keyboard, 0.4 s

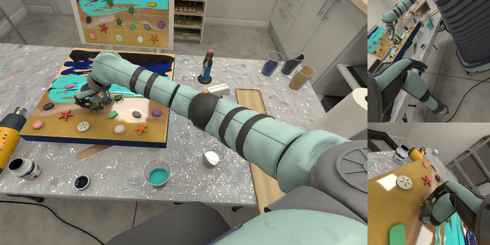R -288 491 381, -5 100 0, -100 -5 4, 9, tips 14 23 91, 15 53 92, 5 36 58. L -561 510 -92, 6 100 -5, -66 0 -75, 81, tips 13 16 100, 18 -95 101, 3 -95 102. Base. Head -25 50. Camera 611, 4 83 56, 100 -5 0

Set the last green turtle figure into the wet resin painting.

R> f6 s2 x4
